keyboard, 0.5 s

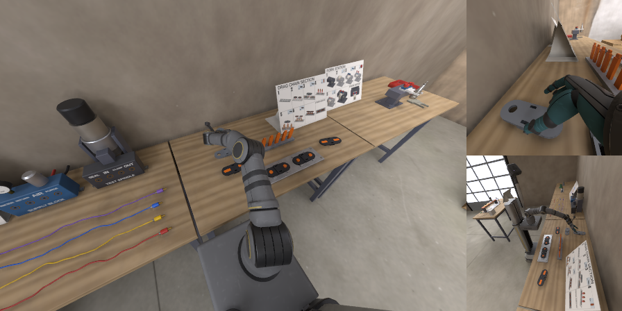R -60 636 746, -22 66 71, 95 0 30, 48, tips 13 -2 105, 13 81 105, 5 37 63. Base. Head -26 49. Camera 687, 0 75 66, 100 0 0

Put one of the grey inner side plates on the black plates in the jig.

> a1 f1
